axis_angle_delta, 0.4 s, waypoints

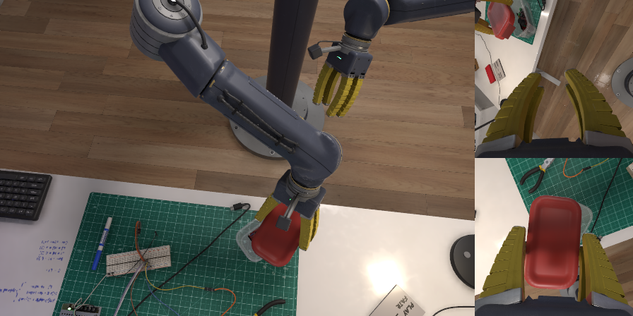R 748 -298 125, 34 -27 -90, -76 -65 -9, 93. L 497 -104 176, 45 -36 -82, -89 -14 -43, 41. Camera 860 -420 882, -38 8 -92, 26 97 -2

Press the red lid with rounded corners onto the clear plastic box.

right position: -1.3 -2.7 -1.0; rotation: -0.13 -0.27 -0.96 15.9; gripper: 8.1
left position: 0.0 -0.1 0.0; gripper: 4.0
